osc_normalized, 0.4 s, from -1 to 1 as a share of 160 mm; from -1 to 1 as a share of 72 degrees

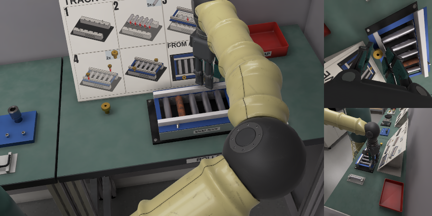R 780 28 932, 0 -1 -100, -96 -29 0, 35. Camera 219 -543 1700, 38 55 -74, 77 -63 -7

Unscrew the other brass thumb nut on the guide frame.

[0.001, 0.001, 0.001, 0.001, -0.005, -0.367, 0.37]
